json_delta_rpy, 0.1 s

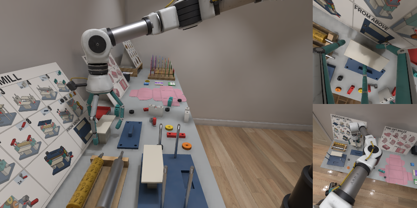R 619 -403 51, -1 0 -100, -39 -92 0, 101, tips 0 -76 199, 41 23 199, -41 23 199. Base. Camera 633 127 364, -34 -86 -38, -93 35 5

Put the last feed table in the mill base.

{}
